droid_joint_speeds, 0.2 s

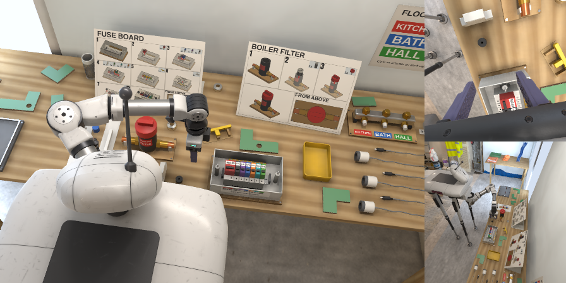R joints -51 107 83 127 73 85 14, 601 -98 1031, 0 0 -100, 100 0 0, 68. Torso joints 687. Base. Camera -176 -187 2237, 56 3 -83, 12 -99 5

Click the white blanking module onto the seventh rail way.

[0.01, 0.00, 0.00, 0.00, 0.00, 0.00, -0.01, 0.38, 0.000, -0.033, 0.177, 0.00]
